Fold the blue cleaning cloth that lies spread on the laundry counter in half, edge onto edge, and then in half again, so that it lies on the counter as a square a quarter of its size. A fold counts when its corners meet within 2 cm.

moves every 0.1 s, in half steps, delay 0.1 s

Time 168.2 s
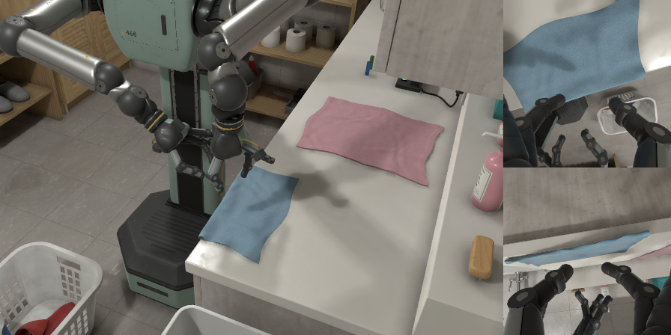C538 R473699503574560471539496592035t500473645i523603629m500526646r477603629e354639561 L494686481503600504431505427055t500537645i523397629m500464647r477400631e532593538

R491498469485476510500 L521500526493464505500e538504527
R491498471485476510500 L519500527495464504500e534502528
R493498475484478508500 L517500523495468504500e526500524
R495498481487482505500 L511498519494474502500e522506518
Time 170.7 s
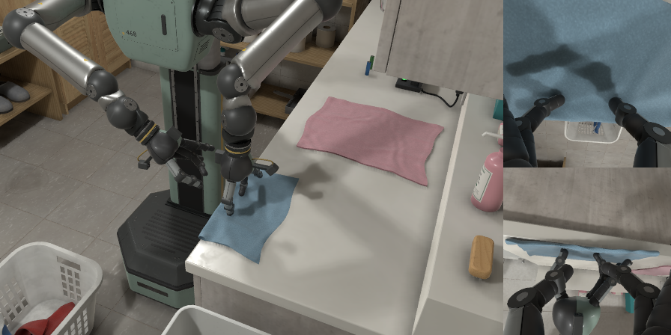C538 R471699495575563479516513598035t500473645i523603629m500526646r477603629e361634560 L495708487499600499464499407054t500536645i523397629m500464646r477400631e539601538

Lt500495500
Lt500495500m500505501
Lt500495500
Lt500494500
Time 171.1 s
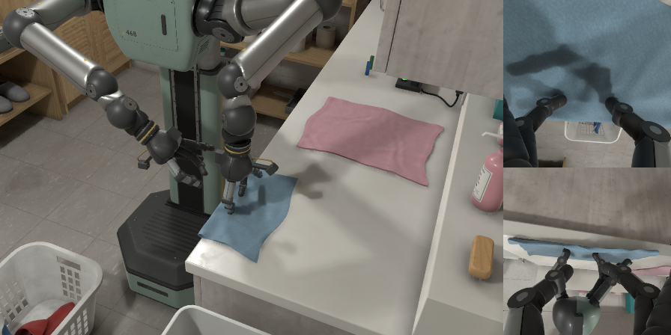C538 R471699495575563479517513598035t500473645i523603629m500526646r477603629e361634560 L495708487499600499464499407046t500531645i523397629m500467646r477400632e539601538

Lt500494500m500505501
Lt500494499m500505500
Lt500494499
Lt500495500m500505500
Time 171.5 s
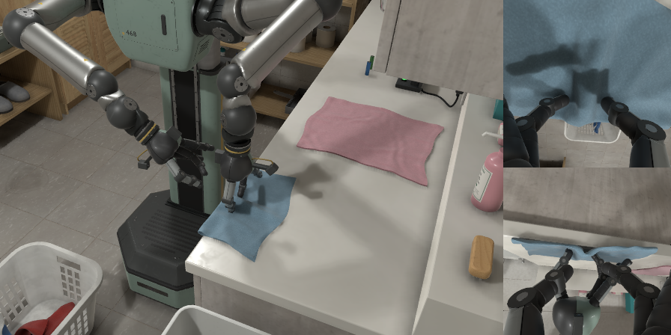C538 R471699495575563479517513598035t500473645i523603629m500526646r477603629e361634560 L495708487499600499464498407037t500526645i523397629m500471646r477400632e539601538

R499498503 Lt500495500
Lt500496500
Lt500495500m500504501
hold
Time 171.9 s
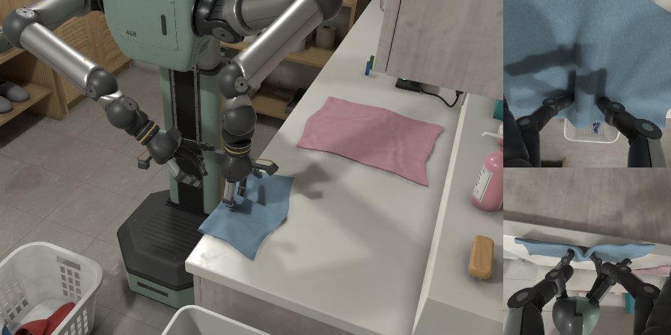C538 R471699495575563479516513598035t500473645i523603629m500526646r477603629e361634560 L495709487499600498464498407029t500521645i523397629m500474646r477400632e540601538

Lt500496500m500503501
Lt500496501m500504501
Lt500496500
Lt500496500m500504500
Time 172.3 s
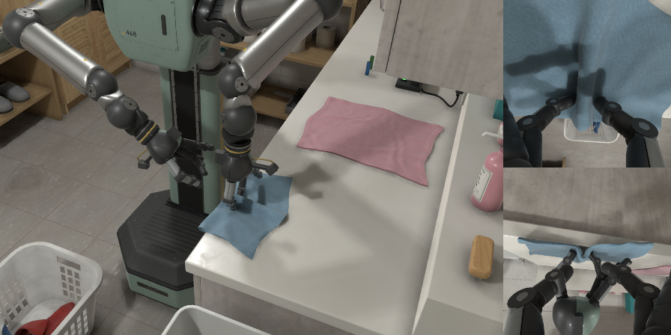C538 R471699495575563479516513598035t500473645i523603629m500526646r477603629e361634560 L495708487499600498464498407020t500517645i523397629m500479646r477400632e540601538

Lt500495500m500504500
Lt500495500m500504500
Lt500496500
Lt500496500m500503501
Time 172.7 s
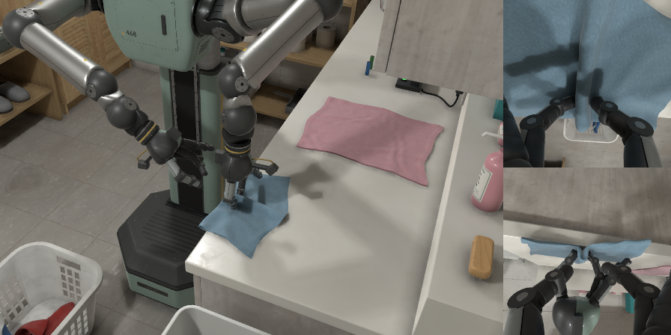C538 R471699495575563479516513598035t500473645i523603629m500526646r477603629e361634560 L495708486499600498464498407011t500512645i523397629m500483646r477400632e540601538

Lt500496501m500503501
Lm500503501
Lt500496501m500504501
Lt500495500m500504500
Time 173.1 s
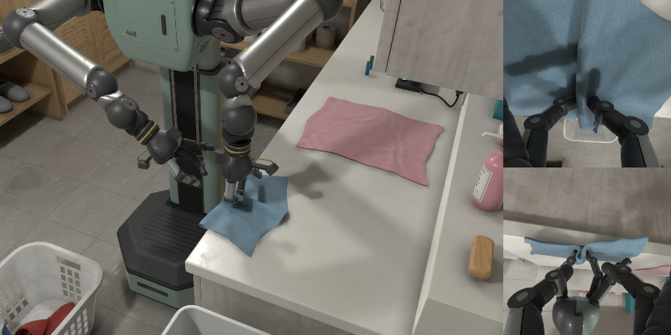C538 R471699495575563479516513598035t500473645i523603629m500526646r477603629e361634560 L495708486499600498464497407003t500508645i523397629m500487646r477400632e540601538

Lt500495500m500505500
Lt500500499m500506500
Lt500492496i500501501m500513495r500498498
Lt500483491i500504503m500525487r500501501
Lt500476486i500507506m500533480r500504504
Lt500476487i500506505r500506505
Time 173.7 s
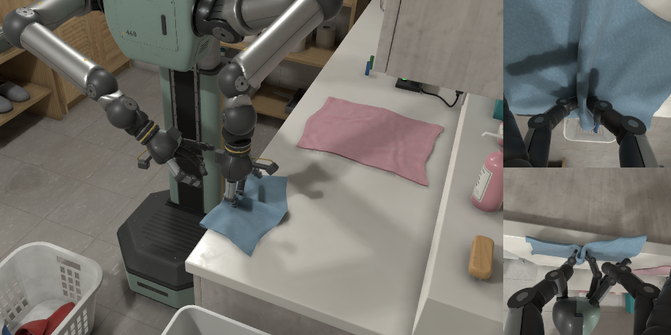C538 R471699495575563479516513598035t500473645i523603629m500526646r477603629e361634560 L495708487499600498464498407000t500507645i523399631m500489647r477401632e540601538

Li500506505m500532481r500507505
Li500506505r500506505
Li500506504r500505503
Li500505503r500504503
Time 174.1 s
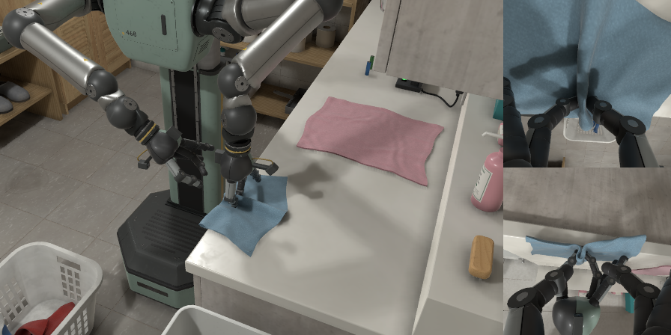C538 R471699495575563479516513598035t500473645i523603629m500526646r477603629e361634560 L495708486499600498464498407000t500506645i523406637m500489646r477408638e540601538

Li500504502r500502501
Li500505503
Li500506503
Li500506503
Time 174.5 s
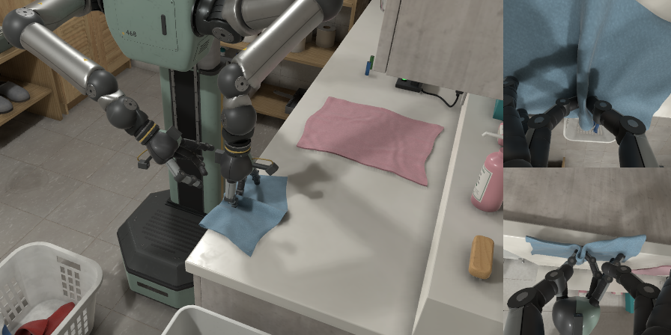C538 R471699495575563479516513598035t500473645i523603629m500526646r477603629e361634560 L495708486499600498464498407000t500506645i523413641m500489646r477415643e540601538

Li500505502
Li500505502
Li500504502
hold
hold
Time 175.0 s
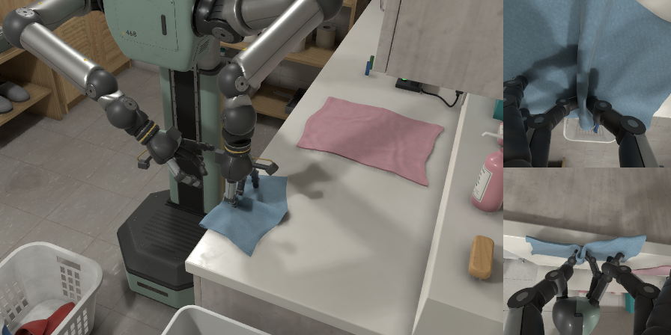C538 R471699495575563479516513598035t500473645i523603629m500526646r477603629e361634560 L495708486499600498464498407000t500506645i523422645m500489646r477416643e540601538

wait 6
L501504504
L501500504
L501498504
L501494504
hold
L500494504
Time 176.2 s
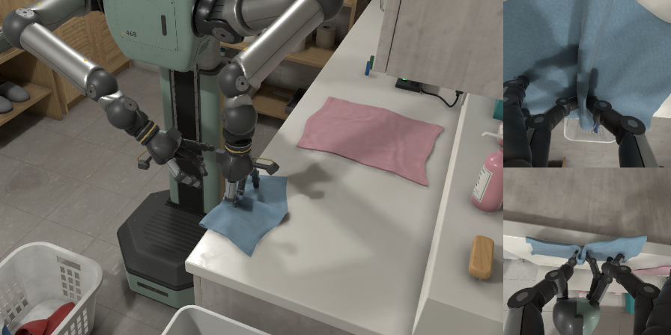C538 R471699495575563479516513598035t500473645i523603629m500526646r477603629e360634560 L495708487499600498464498407000t500506645i523422645m500489646r477416643e540601539

hold
hold
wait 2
R510504498502502499500
R521510494504504499500
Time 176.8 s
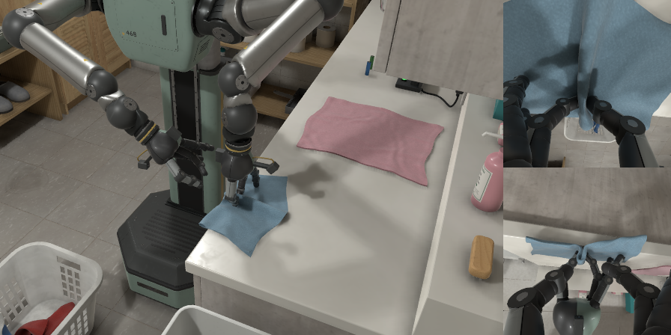C538 R471699495575563479517513598035t500473645i523603629m500526646r477603629e361634560 L495708487499600498464498407000t500506645i523422645m500489646r477416643e540601539

R531516491505506496500
R532518488507506495500
R534518487509508495500
R534518489508510493500
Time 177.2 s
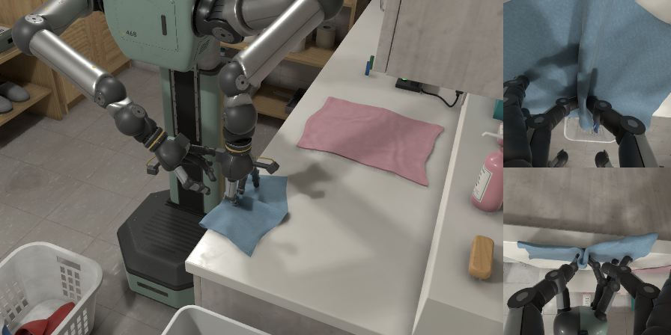C538 R478703492576562479521508597035t500473645i523603629m500526646r477603629e369639558 L495708487499600498464498407000t500506645i523422645m500489646r477416643e540601539

R534518489510512492500
R533516490512512491500
R523512493510510492500
R515510499507508495500
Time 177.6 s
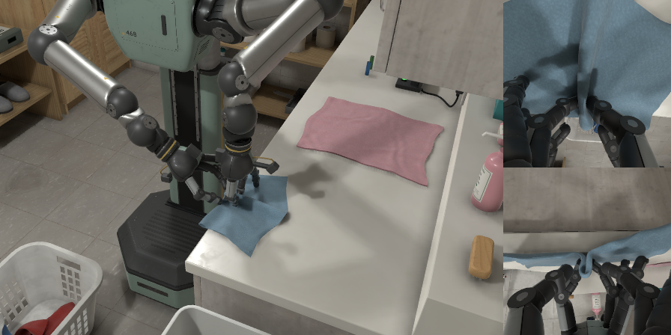C538 R485707489578559477529498596035t500473645i523603629m500526646r477603629e376646558 L495708487499600498464498407000t500506645i523422645m500489646r477416643e540601539

R504504500
hold
hold
hold
Rt500511501m500495502
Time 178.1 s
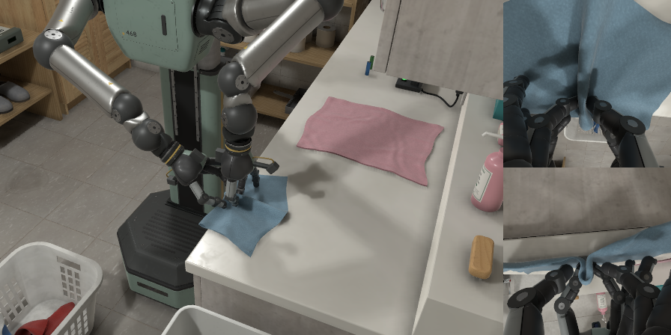C538 R486708488578558477532496595035t500473645i523603629m500526646r477603629e377647558 L495708487499600498464498407000t500506645i523422645m500489646r477416643e540601539

Rt500514499m500490498
Rt500515498m500489497
Rt500516496m500488496
Rt500515496m500490498
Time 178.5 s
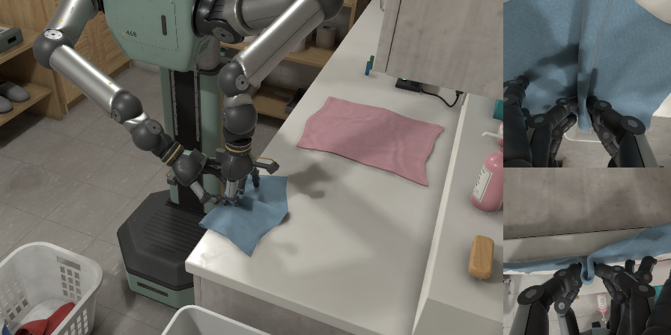C538 R486708488578558477532496595010t500488644i523603629m500515644r477603629e377647558 L495708487499600498464498407000t500506645i523422645m500489646r477416643e540601539

Rm500491499
Rm500491498
Rm500490497
hold
Rm500490496
hold
Rm500490496
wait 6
L499498503500508500500t500479488i500499499m500530483r500497498
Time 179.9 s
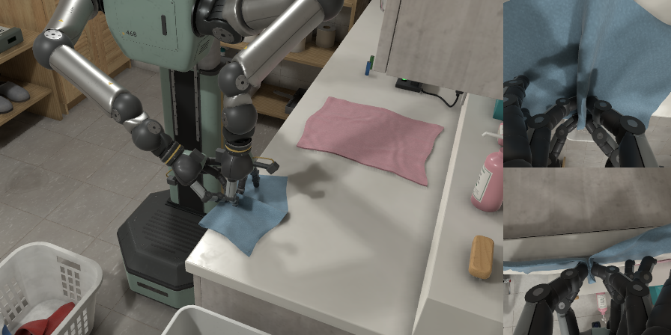C538 R486708488578558477531496595001t500493643i523603629m500511645r477603629e377647558 L495708487499600498464498407000t500506645i523422645m500489646r477416643e540601539

L501496502500516500500t500495495i500491495m500514492r500488492
L503496501499518498500t500518500i500486492m500490499r500484488
L506494500499518498500t500528500i500481489m500478500
L508492499500512500500t500529500i500484489m500474501r500492493
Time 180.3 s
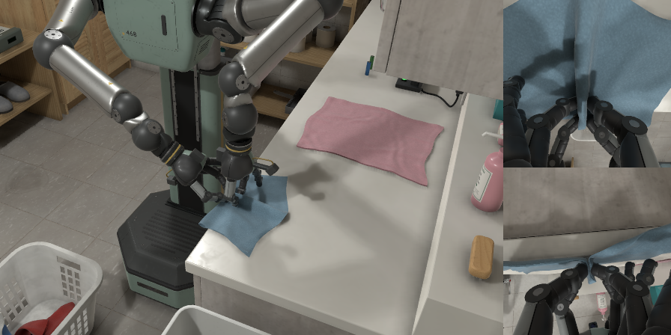C538 R486708488578558477531496595001t500493643i523603629m500511645r477603629e377647558 L495707486499600498455498411002t500509644i523415641m500489645r477409638e539600539

L512488498498506501500t500519500i500489492m500483501
L518480496i500494495m500493500r500495496
L523472493500498500500t500503500m500499500
L525468493500494500500
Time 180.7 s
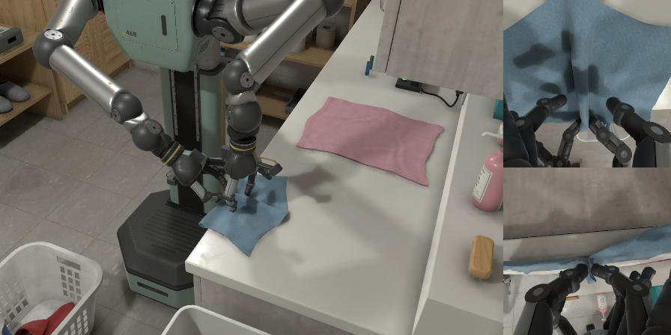C538 R486708488578558477531496595001t500493643i523603629m500511645r477603629e377647558 L499704485499600498450498413052t500535645i523398629m500466646r477404635e541599541

L529464491500492500500r500496497
L536458489500490500500r500496496
L546456485500488500500r500496496e509496512
L551460483500488500500e508498510
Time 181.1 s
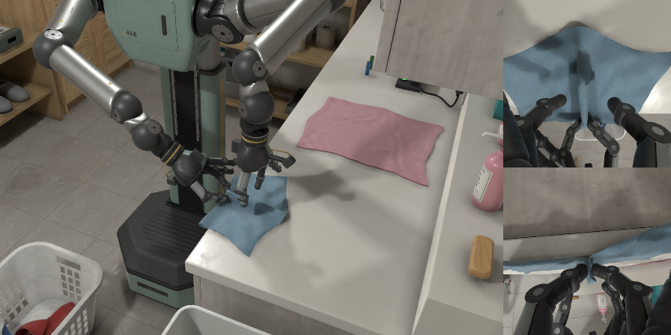C538 R486708488578558477531496595001t500493643i523603629m500511645r477603629e377647558 L507696482499600498456498410052t500536645i523398630m500466646r477400631e544598545

L554466484500490500500e505496507
L547474489499492498500e501496504
L535482491499492498500e498498501
L520490497e497500497
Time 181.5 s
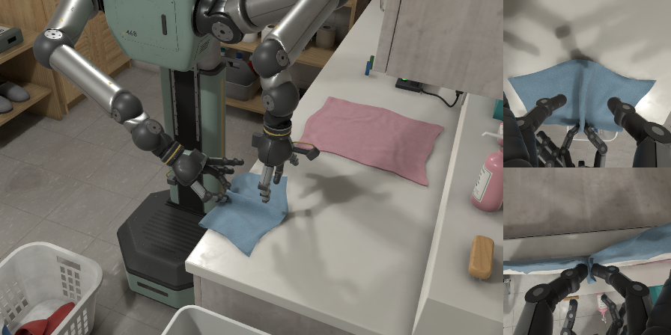C538 R486708488578558477531496595001t500493643i523603629m500511645r477603629e377647558 L517690478499600498462498407052t500536645i523398630m500466646r477397629e546597547

L506494500
hold
hold
hold
L490510508t500498500m500501500
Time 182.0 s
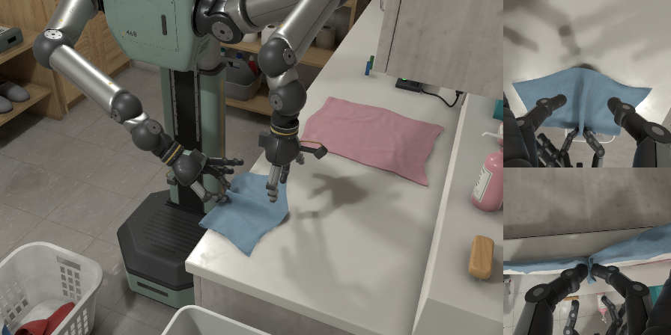C538 R486708488578558477532496595001t500493643i523603629m500511645r477603629e377647558 L519689478499600498464498407052t500536645i523398630m500466646r477397629e546597547

L481524511t500495500m500505500
L479536512500502500500
L481542511t500495500m500505500
L485546510t500495500m500505500
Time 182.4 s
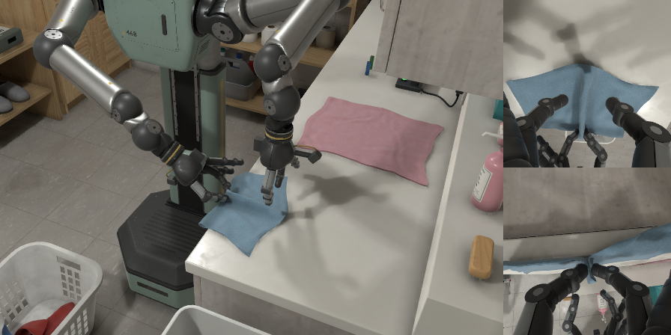C538 R486708488578558477532496595001t500493643i523603629m500511645r477603629e377647558 L516696479499600498463498407045t500532645i523398630m500470646r477397629e546600545

L491546510t500495500m500505500
L496538506t500497500m500503500
L497528503t500491498i500501501m500512497r500503503
L497520503t500499500i500499499m500501500r500500501
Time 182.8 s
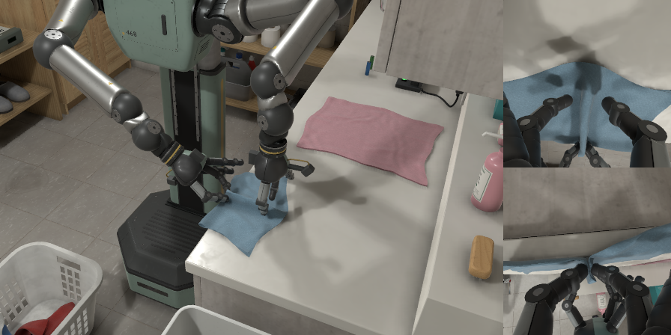C538 R486708488578559477532496595001t500493643i523603629m500511645r477603629e377647558 L514705480499600498463498407035t500527645i523398630m500475646r477397629e546603543

L500514504t500493498i500501500m500508498r500502502
L500510504t500502501i500499499m500496502r500499499
L499508503i500497498
L499504503t500503501r500497497
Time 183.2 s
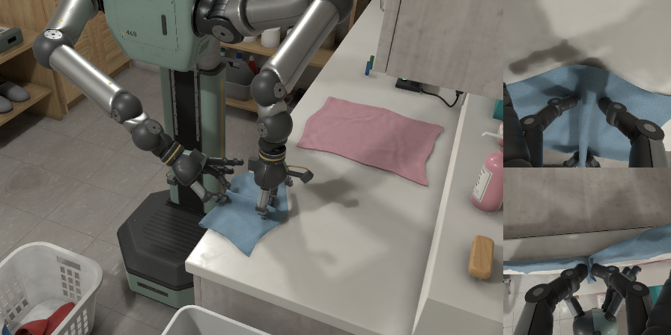C538 R486708489578558477531496595001t500493643i523603629m500511645r477603629e377647558 L514709480499600498463498407026t500524644i523401632m500480645r477400632e546605542

Li500498498m500495502
Lt500502500m500494502r500497497
Lt500503500m500493502r500496497
Lt500499500m500498502r500497497
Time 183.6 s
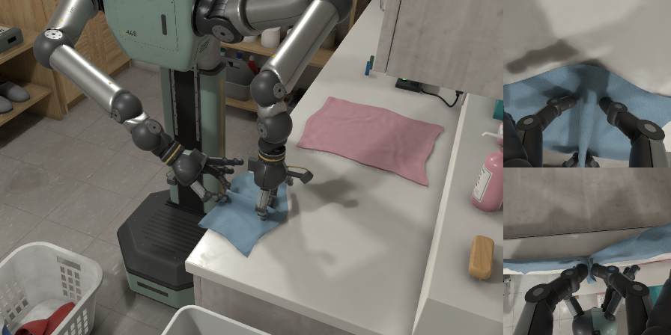C538 R486708489578558477531496595001t500493643i523603629m500511645r477603629e377647558 L514709480499600498463498407029t500526645i523398629m500479645r477399631e546604542

Lt500496500m500502501r500498498
hold
Lt500495500m500503501
Lt500495500
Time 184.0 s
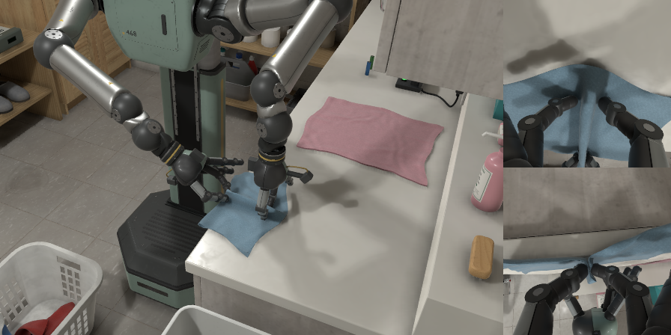C538 R486708489578558477531496595001t500493643i523603629m500511645r477603629e377647558 L514709480499600498463498407023t500522645i523398629m500481645r477397629e546604542

Lm500502501
Lt500496500m500503501
Lt500496500
Lt500496500m500503501
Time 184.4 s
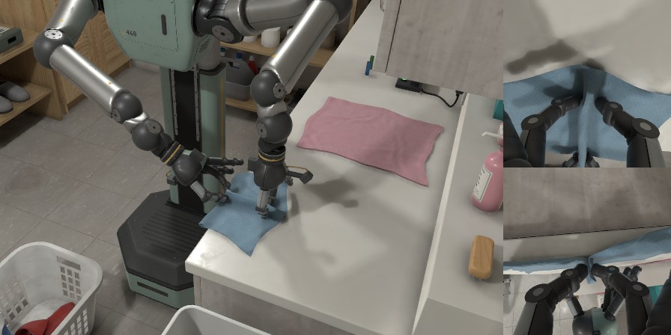C538 R486708489578558477531496595001t500493643i523603629m500511645r477603629e377647558 L514709480499600498463498407015t500518645i523398629m500485646r477397629e546605542

Lt500496500m500503501
Lt500496500m500503501
Lt500496500m500503501
Lt500496500m500503501
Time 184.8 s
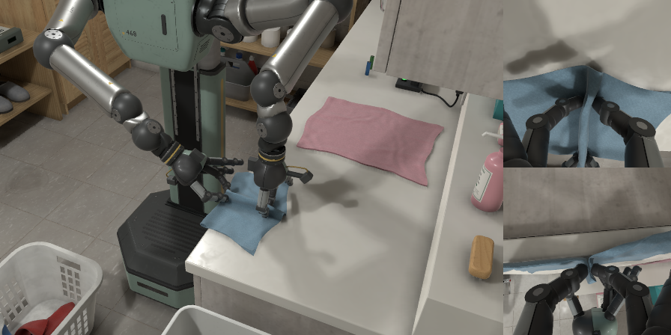C538 R486708489578558477531496595001t500493643i523603629m500511645r477603629e377647558 L514709480499600498463497407007t500514644i523398629m500489646r477397629e546605542

Lt500496501m500503501
Lt500496501m500503501
Lt500496501m500504501
L501506504t500499500m500505500
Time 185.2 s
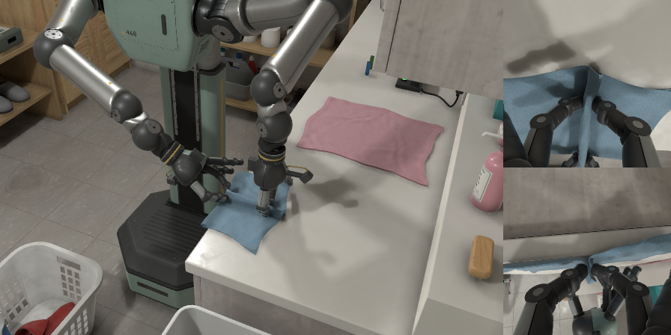C538 R486708489578558476532496595001t500493643i523603629m500511645r477603629e377647558 L514708480499600497463497407002t500511646i523398629m500492647r477397629e546605542

Lt500494498m500508497r500501501
Lt500485493i500505504m500520490r500505504
Lt500478488i500506505m500530481r500506505
Lt500476487i500506505m500532479r500506505
Li500506505r500506505
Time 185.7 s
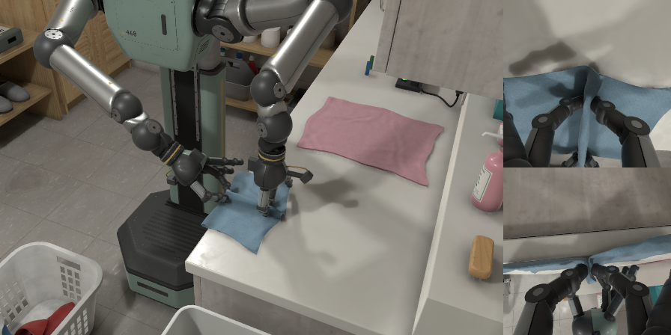C538 R486708489578558477531496595001t500493643i523603629m500511645r477603629e377647558 L514708480499600497463497407000t500510645i523402633m500493646r477402633e546605542

Lt500477488i500506505m500532480r500506505
Li500507505r500507505
Li500507504r500507504
Li500505503r500504503
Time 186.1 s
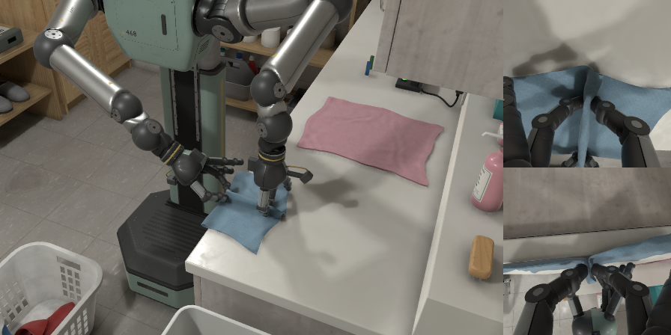C538 R486708489578558477531496595001t500493643i523603629m500511645r477603629e377647558 L514708480499600497463497407000t500510645i523411639m500493646r477411640e546605542

Li500506503r500505503
Li500507504r500505503
Lr500502501
Li500505503r500502501
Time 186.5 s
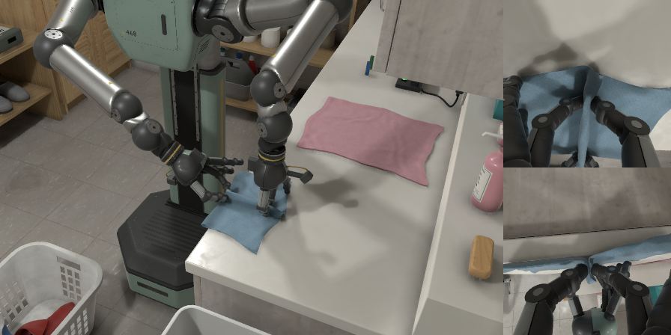C538 R486708489578558477531496595001t500493643i523603629m500511645r477603629e377647558 L514708480499600497463497407000t500510645i523418643m500493646r477416642e546605542

Lr500502501
hold
hold
L502502506i500500499r500502501
L502498506
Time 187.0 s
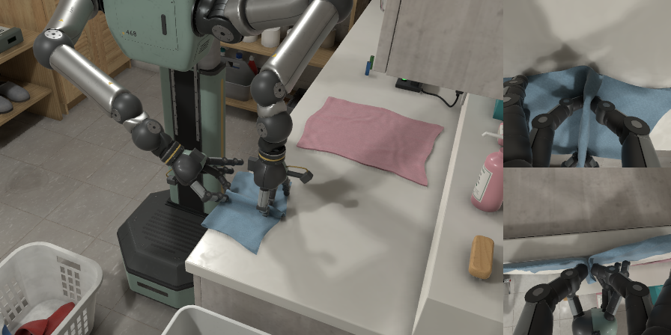C538 R486708489578558477531496595001t500493643i523603629m500511645r477603629e377647558 L514708480499600497463497407000t500510645i523421645m500493646r477417643e546605542

L501494504
L500492504i500502501
Li500502501r500501500
hold
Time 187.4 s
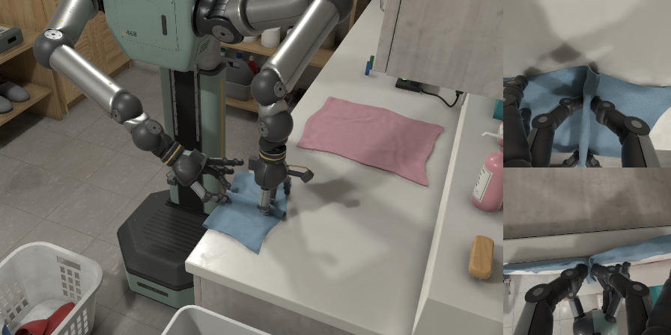C538 R486708488578559477532496595001t500493643i523603629m500511645r477603629e377647558 L514708480499600498463498407000t500510645i523422645m500493646r477419644e546604543

L499496503r500501500
Lr500502501
Lr500503501
hold
R500492504 L500490504
R501480504 L501480504
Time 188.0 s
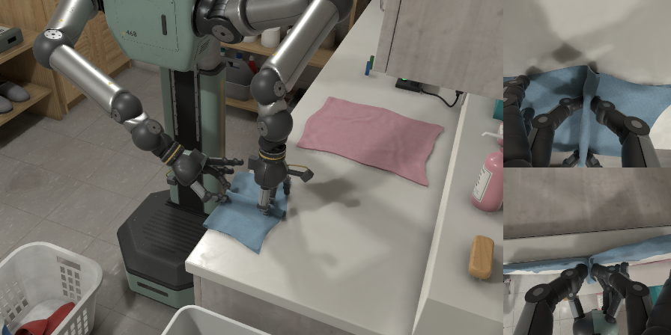C538 R486707489578558477532496595001t500493643i523603629m500511645r477603629e377646558 L514707480499600498463498407000t500510645i523422645m500493646r477423645e546604543

R503464503500502500500 L503464501
R503450503 L504450500
R504444500499504498500 L504442500
R506444498 L506440498
